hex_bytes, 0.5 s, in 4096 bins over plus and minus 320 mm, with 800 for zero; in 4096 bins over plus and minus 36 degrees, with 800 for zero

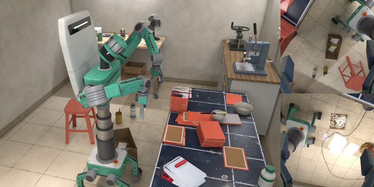R 16 840 1304, 0 100 0, -15 0 -99, 116. L 120 840 1723, -1 100 0, -81 -1 -59, 116. Base. Camera 1156, 0 47 88, 100 0 0

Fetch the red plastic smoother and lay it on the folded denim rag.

8008008008008008000008008008008008008000008D47F9800
